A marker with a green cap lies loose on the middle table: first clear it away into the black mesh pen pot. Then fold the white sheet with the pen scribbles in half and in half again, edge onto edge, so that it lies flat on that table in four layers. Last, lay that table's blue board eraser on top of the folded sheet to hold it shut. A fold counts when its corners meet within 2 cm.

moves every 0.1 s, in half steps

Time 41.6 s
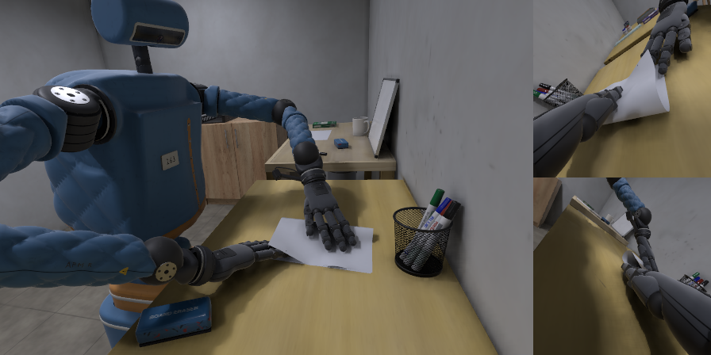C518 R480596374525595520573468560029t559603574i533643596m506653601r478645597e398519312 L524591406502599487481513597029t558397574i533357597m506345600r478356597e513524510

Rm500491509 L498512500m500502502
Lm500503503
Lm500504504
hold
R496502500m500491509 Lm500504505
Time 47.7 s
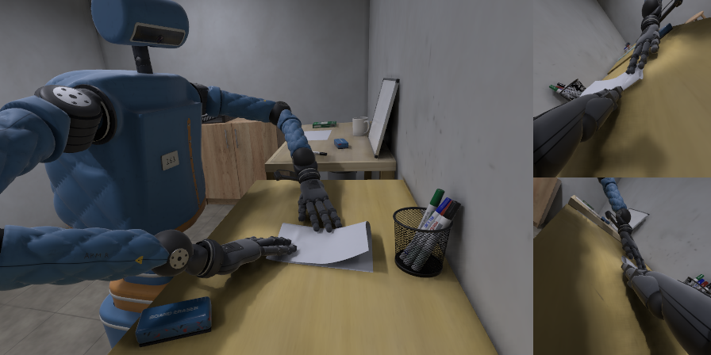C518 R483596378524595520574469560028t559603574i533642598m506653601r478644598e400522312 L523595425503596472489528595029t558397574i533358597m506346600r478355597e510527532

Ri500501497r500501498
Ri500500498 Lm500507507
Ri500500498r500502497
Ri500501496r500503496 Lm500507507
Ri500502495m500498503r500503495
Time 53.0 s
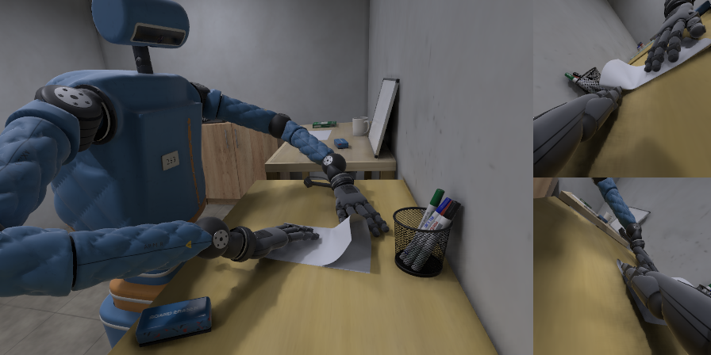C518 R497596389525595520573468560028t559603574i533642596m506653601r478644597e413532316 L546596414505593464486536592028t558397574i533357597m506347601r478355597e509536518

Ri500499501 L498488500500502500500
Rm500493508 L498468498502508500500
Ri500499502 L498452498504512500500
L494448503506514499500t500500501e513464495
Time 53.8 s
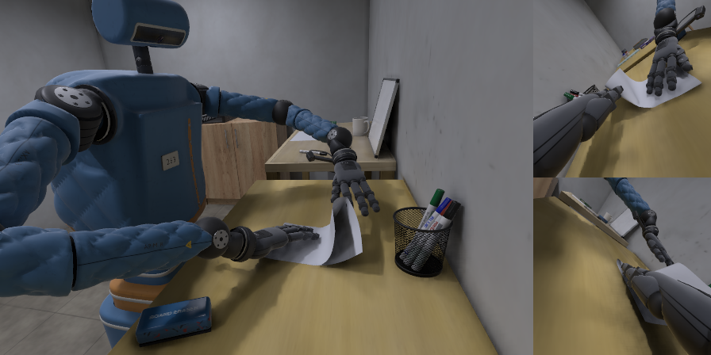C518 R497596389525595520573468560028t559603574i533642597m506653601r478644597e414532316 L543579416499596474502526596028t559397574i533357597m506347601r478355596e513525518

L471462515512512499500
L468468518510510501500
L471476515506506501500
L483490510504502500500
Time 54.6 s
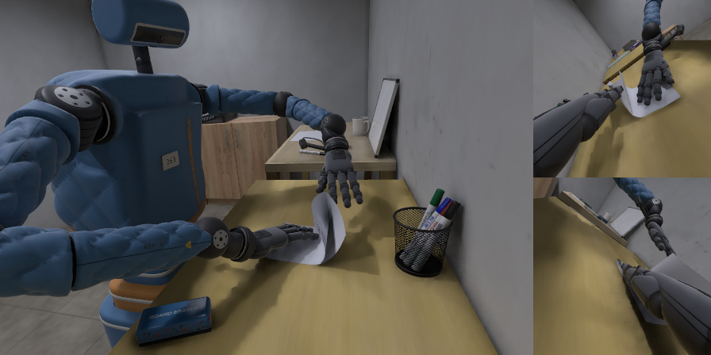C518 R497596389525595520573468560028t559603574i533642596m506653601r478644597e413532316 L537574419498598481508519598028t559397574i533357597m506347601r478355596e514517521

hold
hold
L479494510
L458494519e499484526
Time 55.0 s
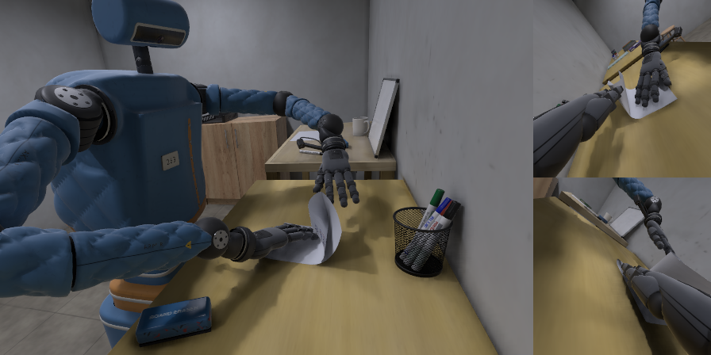C518 R497596389525595520573468560028t559603574i533642596m506653601r478644597e413532316 L535574420498598481508520598028t559397574i533357597m506347601r478355596e514517523

Rm500491508 L452500523e497484528
L452506521e495494527
L456514519498500500500e495504525
L462520518496500500500e496508519
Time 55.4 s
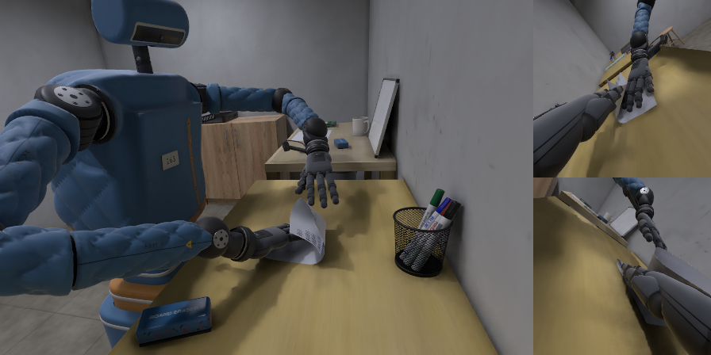C518 R497596389525595520573468560028t559603574i533642596m506653601r478644597e414532316 L524576425499598479508521597028t559397574i533357597m506347601r478355596e513514529

L467522516494500503500
L473522513494500501500
Rm500492509 L477526511494500501500
L481524508494500501500
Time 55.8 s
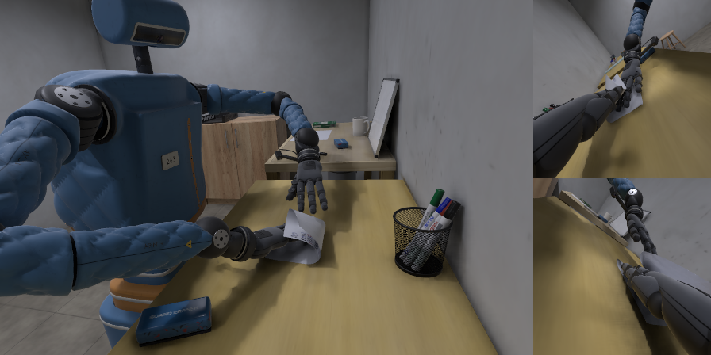C518 R497596389525595520573468560028t559603574i533642596m506653601r478644597e414532316 L519581427498597475508525597028t559397574i533357597m506347601r478355596e511518534

L488514505
Rm500491509
hold
Rm500491509
R494506499
R494496499 L496498500
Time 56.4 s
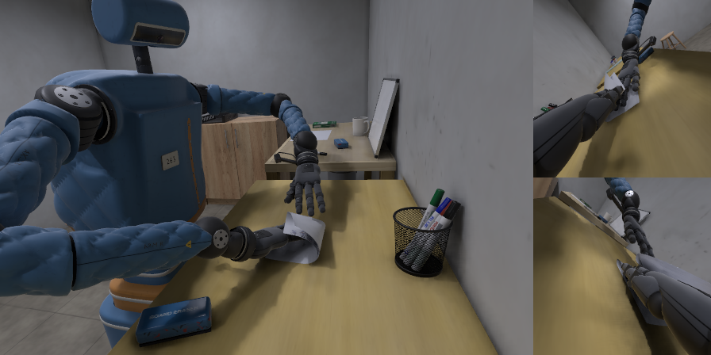C518 R497596389525595520573468560028t559603574i533642596m506653601r478644597e413532316 L518583427498597474508526596028t559397574i533357597m506347601r478355596e511519534

R494486497 L496500500
R483484488 L496502500
R469488475m500496505 L496504500498500500500
R464494466m500499502 L496502498
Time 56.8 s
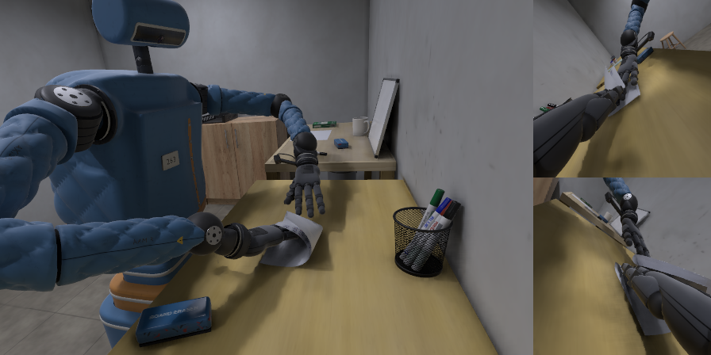C518 R494593385523595519574470560025t559603574i533642596m506647608r478644597e410528314 L517584427498596474508527596028t559397574i533357597m506347601r478355596e511520534

R462496464m500501500 L496502498498500500500
R462496462m500499500 L498504500
R464496464m500504495 L498504502
R478496478m500505494
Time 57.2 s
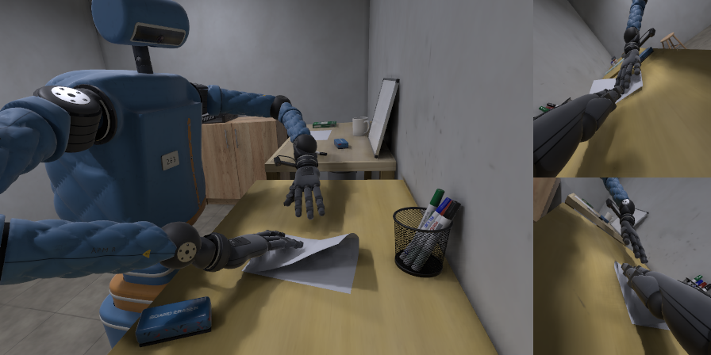C518 R486593377523595519574470560025t559603574i533642596m506648607r478644597e401520312 L517585427497596473508527596028t559397574i533357597m506347601r478355596e510521534

Rm500505494
hold
hold
hold
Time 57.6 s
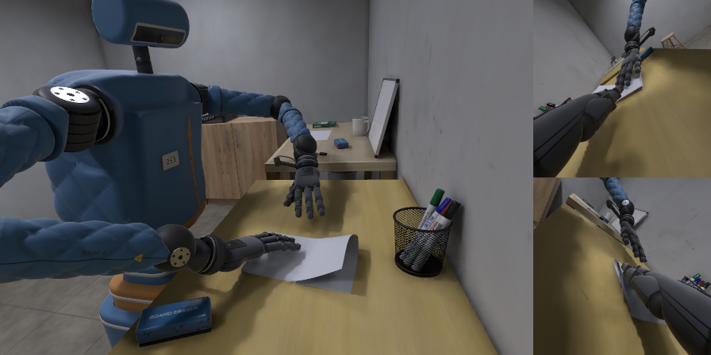C518 R485593376523596519574471560028t559603574i533642596m506652601r478644597e401519312 L517586427497596473508527596028t559397574i533357597m506347601r478355596e510521534

hold
R498496504 L496496500
hold
R498498504
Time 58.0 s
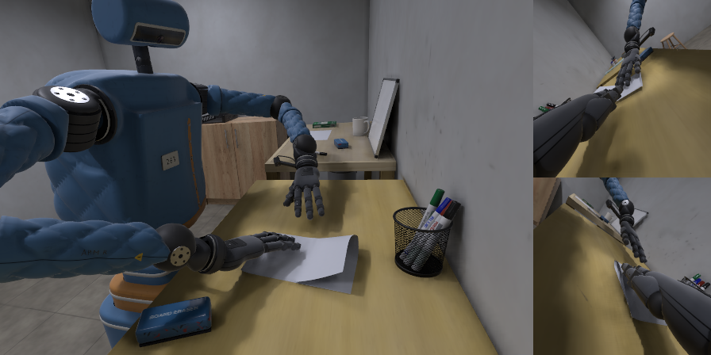C518 R485593376523596519574471560028t559603574i533642596m506653601r478644597e401519312 L517585427497596473508527596028t559397574i533357597m506347601r478355596e510521534

hold
hold
hold
R494484501500502500500 L544494501496504500500e490542497
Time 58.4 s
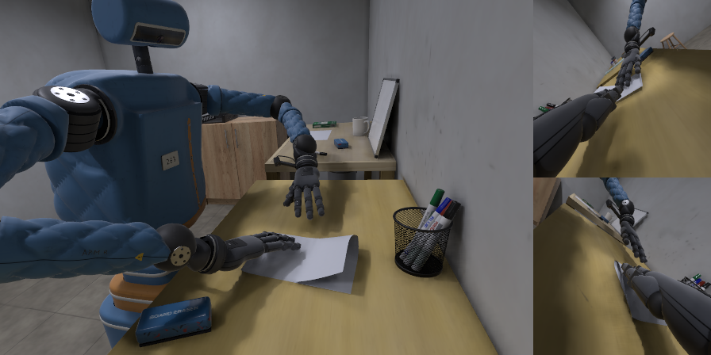C518 R485593376523596519574471560028t559603574i533642596m506653601r478644597e401519312 L517585427497596473508527596028t559397574i533357597m506347601r478355596e510521534

R488474497 L591494502492508501500
R481488492500504500500 L604506509492508501500
R477510488 L604518509492506501500
R483520494500502500500 L596524510492502501500
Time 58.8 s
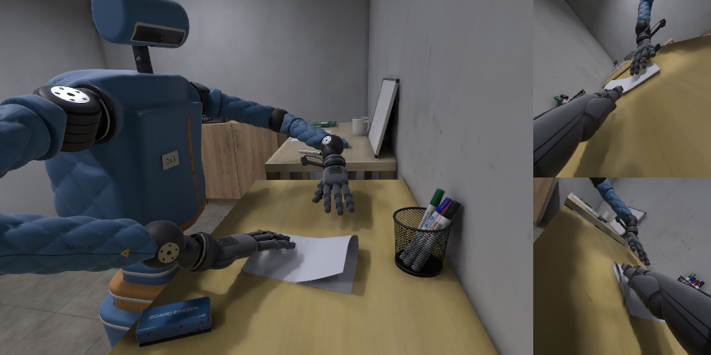C518 R481591374523596518575470559028t559603574i533642596m506653601r478644597e396517311 L539587427494594468513533594028t559397574i533357597m506347601r478355596e508534528

R494524499 L588526511494500499500
R507518507500498500500 L563530503
R521512512498492500500 L531536491500500498500
R532506519498488500500 L511528489500500498500
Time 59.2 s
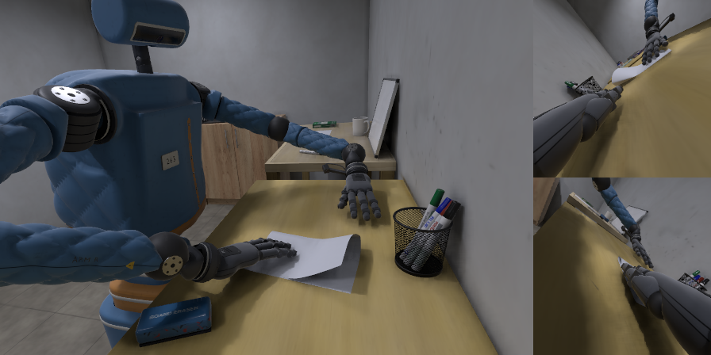C518 R483595375523596519574471560029t559603574i533642596m506654600r478644597e400519312 L553594427494593464514536592028t559397574i533357597m506347601r478355596e507539515

R539502524500484500500
R536502520500486502500i500500501m500498502
R528506513498490502500m500498503 L498498502
R513506509498494500500e529506505
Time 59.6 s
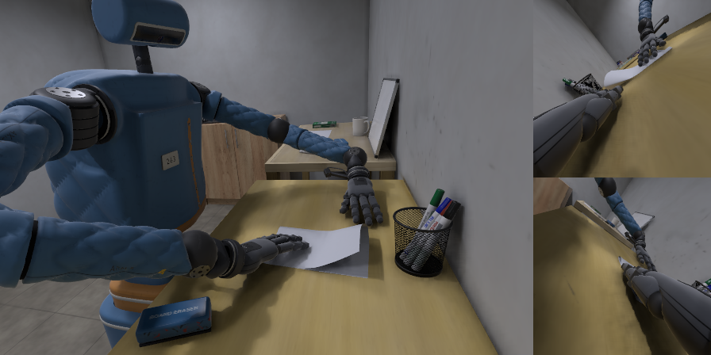C518 R490596378522595521568470567029t559603574i533643596m506654599r478645596e411520312 L553596427494593464514536592028t559397574i533357597m506347601r478355596e507540513

Rm500497504e518500502
R498504502m500496505
Ri500498502
Rm500496506
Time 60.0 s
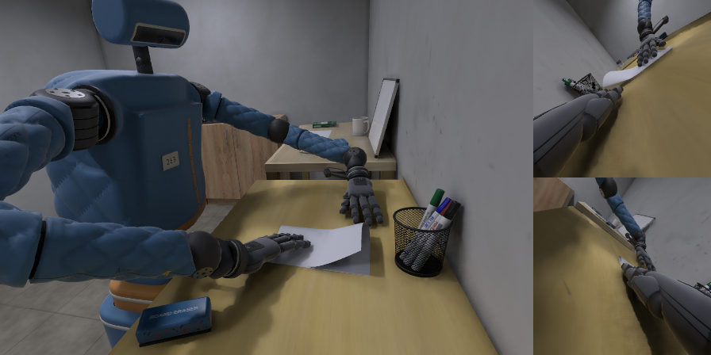C518 R492596379523595522567469568030t559603574i533644595m506655599r478645596e412520313 L553596427495593464514536592028t559397574i533357597m506347601r478355596e507540514

Ri500498502m500495506 L498496500
Ri500498503
hold
Rm500494506r500499501
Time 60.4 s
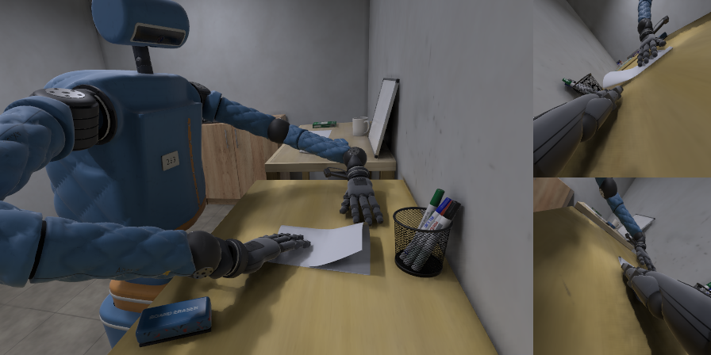C518 R492596379523595522567468568029t559603574i533643596m506654600r478644597e412520313 L553596426495593464514536592028t559397574i533357597m506347601r478355596e507540513

hold
Ri500499501m500494506
Rm500494507
Ri500498501 L500498496500502500500
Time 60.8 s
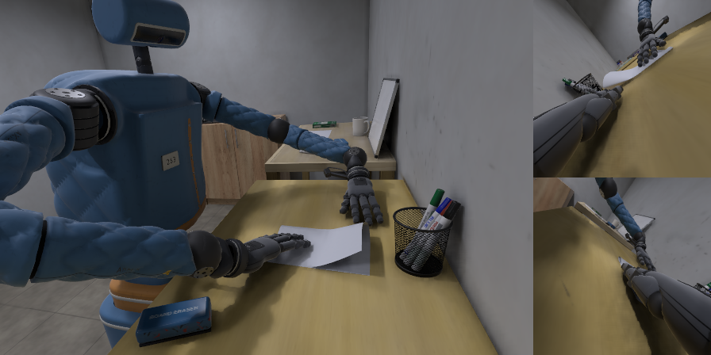C518 R492596379523595522567468568029t559603574i533643596m506654600r478644597e413520313 L553596426495593465514536592028t559397574i533357597m506347601r478355597e507540513

Ri500497502r500500501 L502500478500506500500
Rm500493507 L502500464500508500500
L500498460500506500500
Rm500493508r500501498 L496498464500504500500
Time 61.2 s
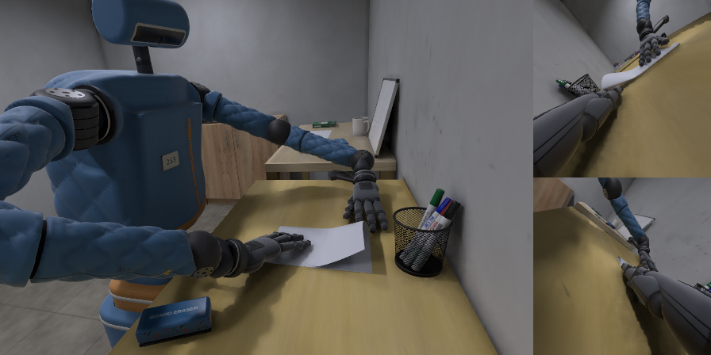C518 R492596380523595522567468568028t559603574i533642596m506654600r478644597e413520313 L554597418492593465518536591028t559397574i533357597m506347601r478355596e507539501

Rr500502497 L493498471
Ri500498503m500493508 L491496473
Rr500502497 L489494475
Ri500499502m500492508 L488494479
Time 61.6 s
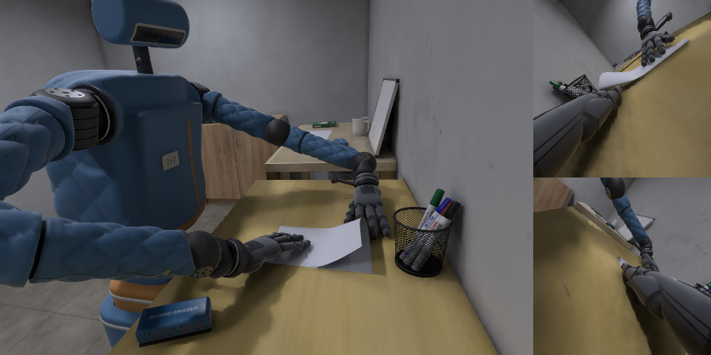C518 R492596379523595522567468568028t559603574i533642597m506654601r478644598e412520313 L553597413492593465519536591028t559397574i533357597m506347601r478355596e506538493

Rr500502498 L486494479
L488494483
Rr500502497 L491494493
hold
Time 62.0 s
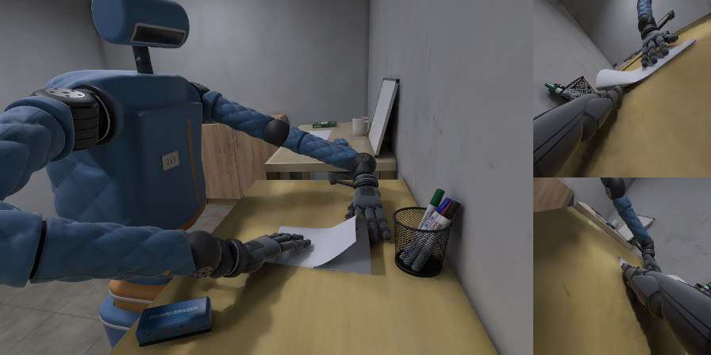C518 R492596379523595522567468568028t559603574i533643597m506653601r478645596e412520313 L551596409492593465519536591028t559397574i533357597m506347601r478355596e505538491

Rr500499500
Rr500499501
L496496502
hold
Ri500499501m500492509
hold
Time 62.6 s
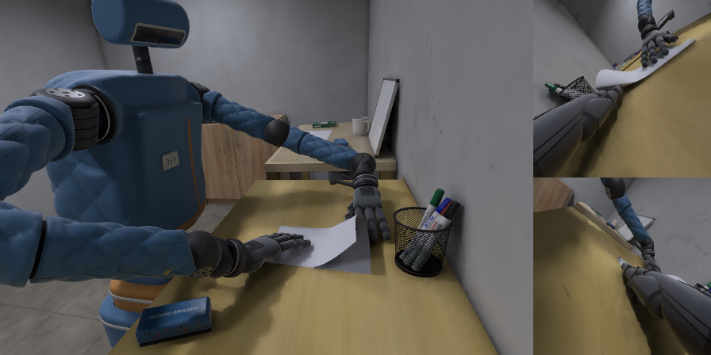C518 R492596379523595522567468568028t559603574i533643597m506654601r478645596e412520313 L551596409492593465519536591028t559397574i533357597m506347601r478355596e505538491

Rm500491509
hold
hold
hold
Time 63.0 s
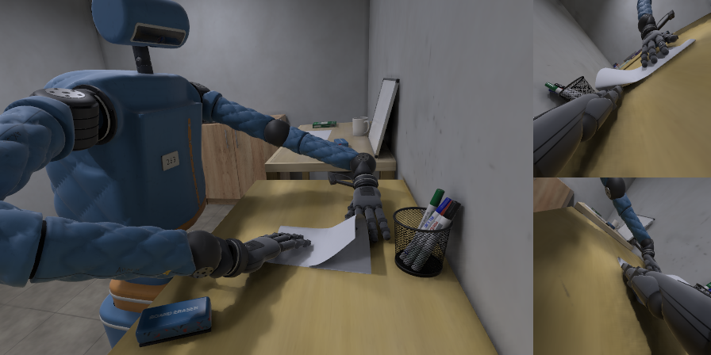C518 R492596380523595522566468568028t559603574i533642597m506653601r478645596e412520313 L551596409492593465519536591028t559397574i533357597m506347601r478355596e505538491

hold
L492474505504500498500e513486523
L487452507506500497500e523476548
L479444512508500499500
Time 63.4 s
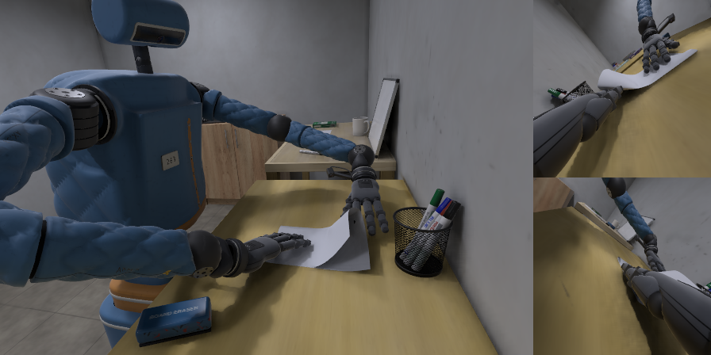C518 R492596380523595522566468568028t559603574i533642597m506653601r478645596e413520313 L550590410494595468519533593028t559397574i533357597m506347601r478355597e508535497

L471446511510500499500
Rm500491509 L467448514510500497500
Ri500499500 L462452516508500499500
Ri499500500 L456456517508500499500
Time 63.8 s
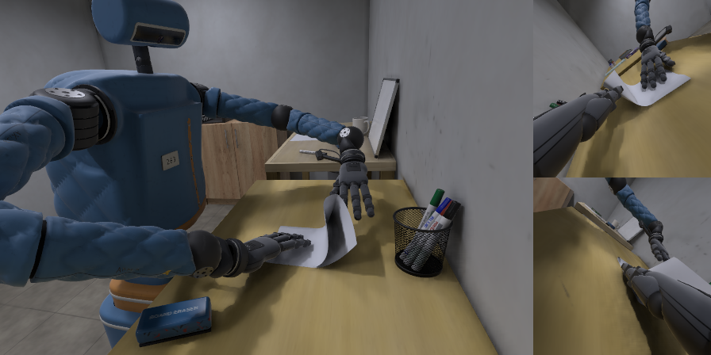C518 R492596380523595522567468568028t559603574i533642597m506653601r478645596e413520313 L543580412495597474519526595028t559397574i533357597m506347601r478355597e512528509

L454462519510500499500
L454472519508500499500e507464531
L456482519506502499500
L471490513
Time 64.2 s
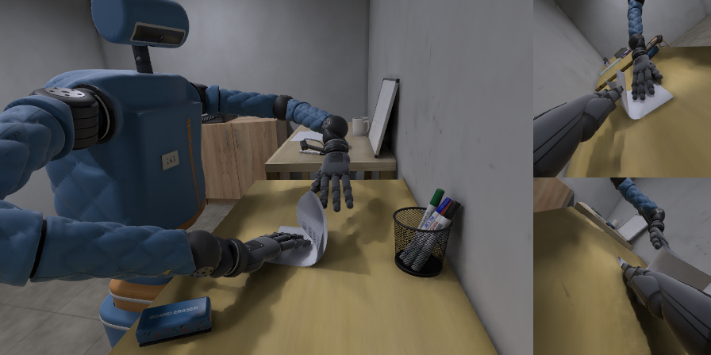C518 R492596380523595522567468568028t559603574i533642597m506653601r478645596e413519313 L532574416496598481520520596028t559397574i533357597m506347601r478355597e514520518

Rm500491510
hold
hold
hold
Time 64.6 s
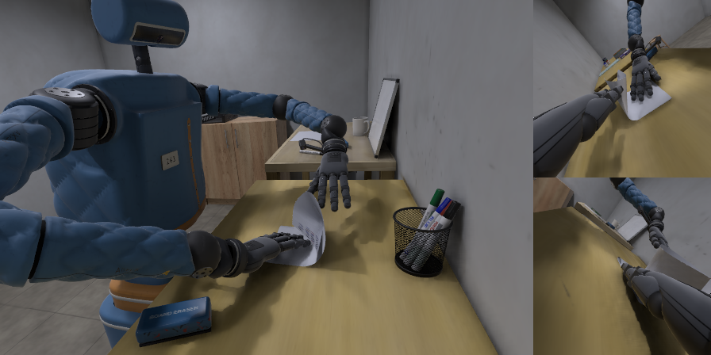C518 R492596380523595522567468567028t559603574i533642597m506653601r478645596e412520313 L532574417496598481520520596028t559397574i533357597m506347601r478355596e514520518

Rm500490509
L500496500
L502498500
hold
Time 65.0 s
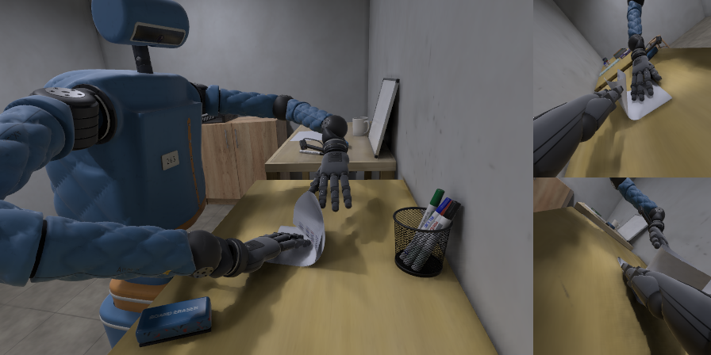C518 R492596380523595522566468567028t559603574i533642597m506653601r478645596e413520313 L533574416496598481520520596028t559397574i533357597m506347601r478355597e514520518

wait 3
Rm500491510
L492498503
L475500511
Rm500490510 L462506516
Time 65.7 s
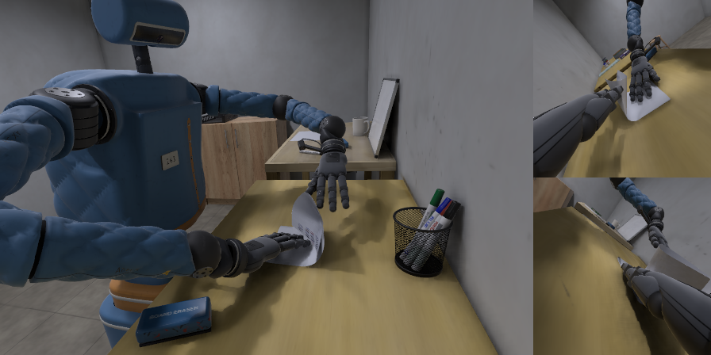C518 R492596379523595522567468567028t559603574i533642597m506653601r478645596e412520313 L531574417496598481520520596028t559397574i533357597m506347601r478355596e513520520

L458514517496500500500
L460522516494500501500
L465524514494500503500e494516521
L471526513494500503500
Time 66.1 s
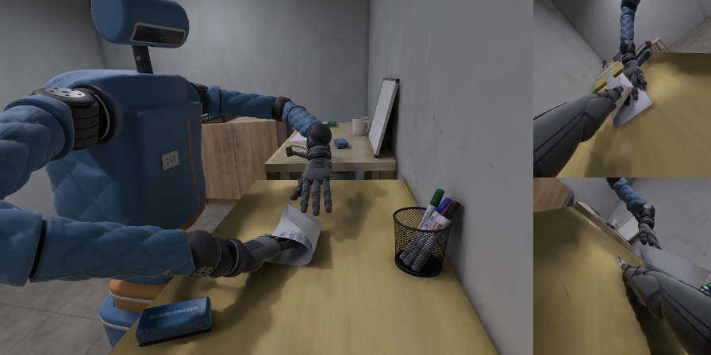C518 R492596380523595522567468567028t559603574i533642597m506653602r478645596e412520313 L522579420495597477520523595028t559397574i533357597m506347601r478355596e512522526

L477526511494500501500
L483520510496500500500
L490510505
L496502502
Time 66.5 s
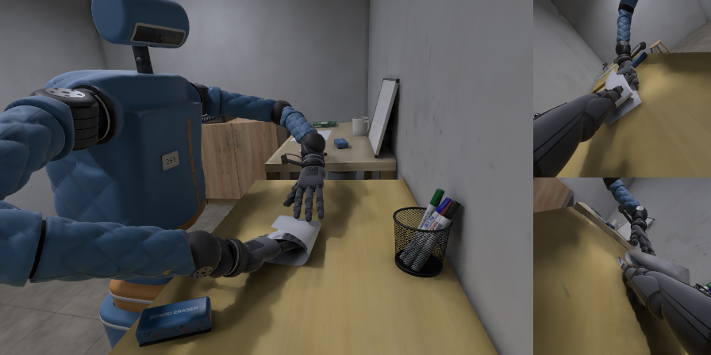C518 R492596380523595522567468567028t559603574i533642597m506653602r478645596e412520313 L518584422495597474519526595028t559397574i533357597m506347601r478355597e511526528

hold
hold
Rm500491509 L498506502
L498516502498500500500
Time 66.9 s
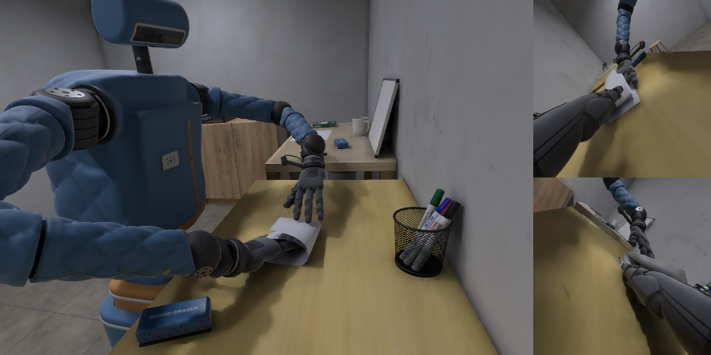C518 R492596380523595522567468567028t559603574i533642597m506653601r478645596e412520313 L518585422495597474519526595028t559397574i533357597m506347601r478355596e511526528

L498520500
L498518500498500500500
L498518500
L498518500
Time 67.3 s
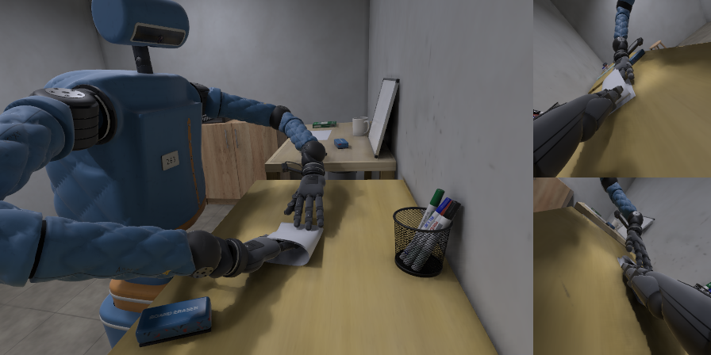C518 R492596380523595522567468567028t559603574i533642597m506653601r478645596e412520313 L518590422494596473519527594028t559397574i533357597m506347601r478355596e510530528

L496510500498500500500
hold
hold
hold
R496498496 L498506500
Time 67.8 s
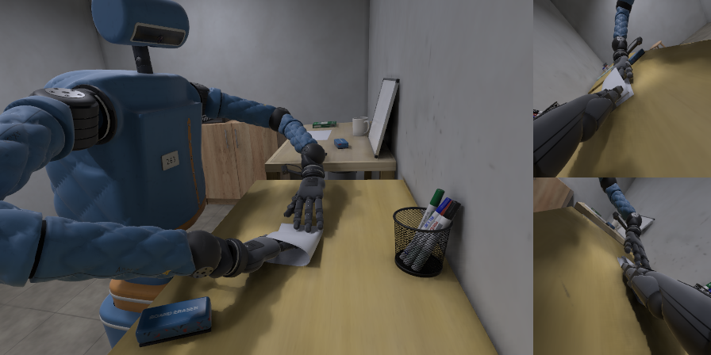C518 R492596380523595522567468567028t559603574i533642597m506653601r478645596e412520313 L518591422494596473519528594028t559397574i533357597m506347601r478355597e509532528

R493490495 L498512500498500500500
R491492489 L498510500
R486496483 L498504500498500500500
R479496474m500495504 L498504500
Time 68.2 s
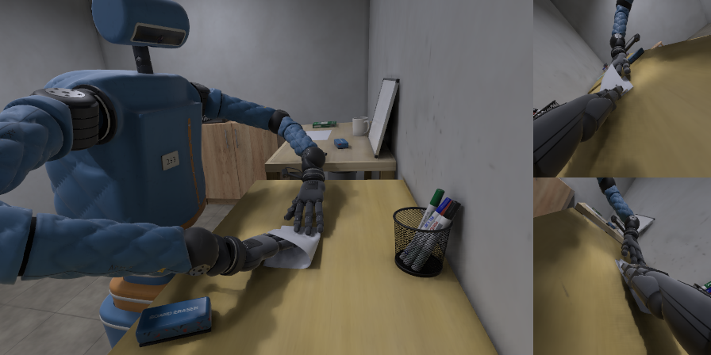C518 R491594378522595521567469568026t559603574i533642597m506649606r478645596e410519312 L518594421494596471519530594029t559397574i533357597m506347600r478355596e508534528

R474496463m500496503 L498508500
R467494455m500498502 L498510500m500501502
R464492450m500500501 L500510500m500501501e499502494
R462492444m500501499 L500506502
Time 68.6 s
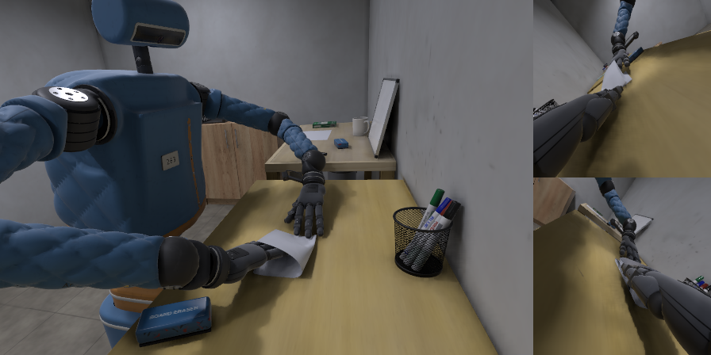C518 R484593368521595521567470568025t559603574i533642597m506647608r478645596e399517311 L518596421494595471519530593029t559397574i533357596m506345599r478355596e508535527

R461488440m500505495 Lm500502503
R464472448m500505494 Lm500503504
R476454462m500504496
R507446487498502502500
